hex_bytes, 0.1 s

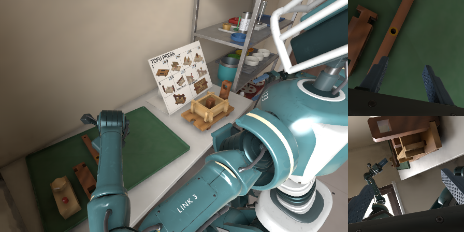R 432 487 797, -89 31 -33, 28 95 14, 110. L -205 510 421, -27 90 34, 60 -12 79, 57. Base. Camera 1448, 2 64 76, 100 -3 0

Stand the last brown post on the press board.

8008008008008008000008236E38237FF8568907C7800800800
